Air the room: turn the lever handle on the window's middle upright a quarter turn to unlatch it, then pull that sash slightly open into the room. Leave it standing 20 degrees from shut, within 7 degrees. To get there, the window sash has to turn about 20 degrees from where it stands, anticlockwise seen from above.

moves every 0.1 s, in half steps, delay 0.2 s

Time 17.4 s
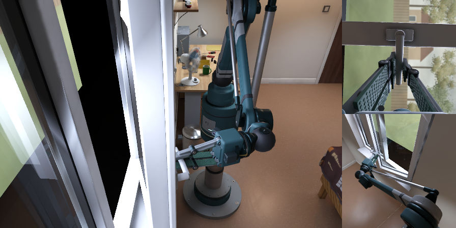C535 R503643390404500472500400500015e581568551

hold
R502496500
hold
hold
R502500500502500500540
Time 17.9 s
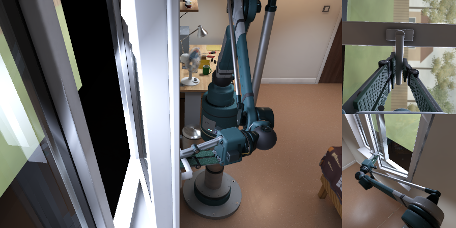C535 R505643391404500471500400500015e582567552

R502500500502500500540
R500500500502502500540
R500500498502502500540
R500500498502500500536
hold
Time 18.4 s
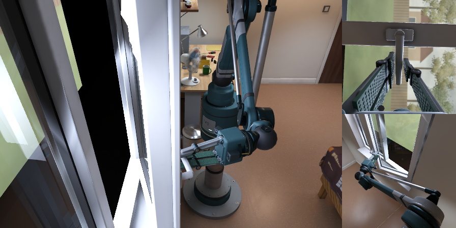C535 R505642391404500471500400499034e582567552

hold
hold
hold
hold
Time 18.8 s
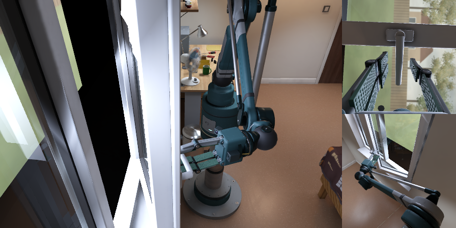C535 R505642391404500471500400499060e582567552

R502500502500500500510
R507500504
R517500506500500500510
R529500508
R537500510500500500511
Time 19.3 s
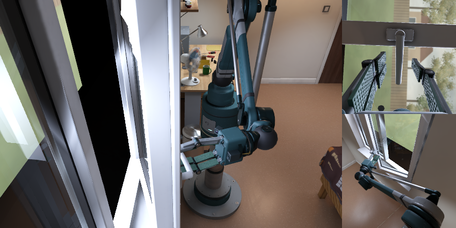C535 R506642391404500471500400499070e582567552

R542500513
R548500514500502500510
R552500515
R552502515500500500511
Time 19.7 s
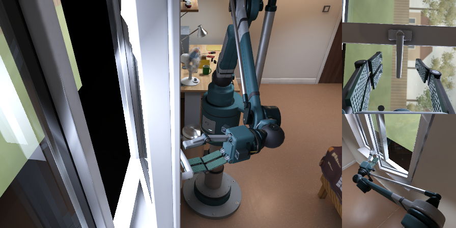C535 R514643393404500471500400499090e585565554

R552500517
R552498517500502500510
R550500515
R544500513
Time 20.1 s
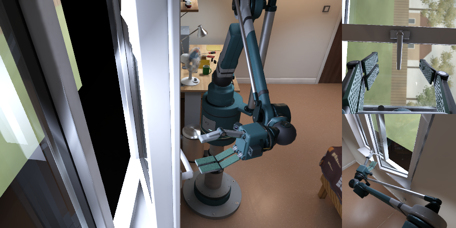C535 R525643397404500471500400499111e589564556

R539500510
R529500508
R519500506
R512500502
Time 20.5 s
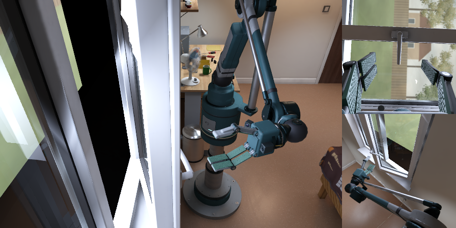C535 R536643400404500471500400499120e593563558

hold
hold
hold
hold
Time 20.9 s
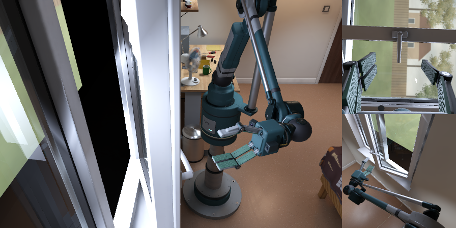C535 R539643401404500471500400499120e594563558

hold
hold
hold
hold
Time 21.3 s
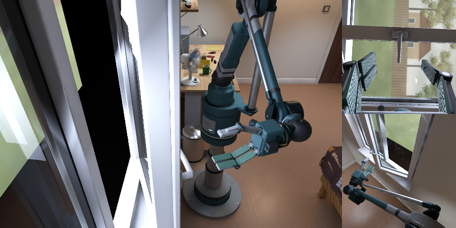C535 R539643401404500471500400499120e594563558

hold
hold
hold
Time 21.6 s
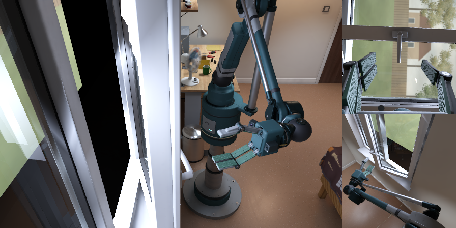C535 R539643401404500471500400499120e594563558

hold
hold
hold
hold
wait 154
done
